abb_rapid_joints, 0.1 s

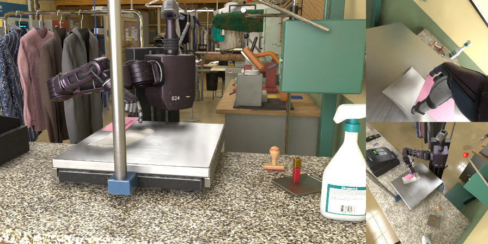R joints 112 118 -90 139 107 -74 -13, 264 -315 1087, 1 1 -100, 81 58 1, 49, tips 13 -3 105, 12 79 105, 5 38 52, -9 35 47, -18 35 43. Torso joints 704. Camera 1430 -895 1371, -80 55 -22, 57 82 0
MoveAbsJ [111.7,118.2,-90.0,139.4,106.5,-73.7,-12.8], vmax, fine, tool0;
g_MoveTo 49.2;
Set_thumb [12.7,-3.5,104.6];
Set_index [12.5,79.1,105.3];
Set_middle [5.2,37.5,52.4];
Set_ring [-8.5,35.3,47.2];
Set_little [-18.3,35.2,42.6];
Set_torso [704.2];

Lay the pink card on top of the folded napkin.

MoveAbsJ [110.6,118.7,-89.1,138.9,106.8,-73.7,-13.6], vmax, fine, tool0;
g_MoveTo 34.1;
Set_thumb [13.0,9.3,106.2];
Set_index [13.1,67.3,106.3];
Set_middle [5.2,37.6,52.3];
Set_ring [-8.6,35.5,46.9];
Set_little [-17.8,34.4,43.2];
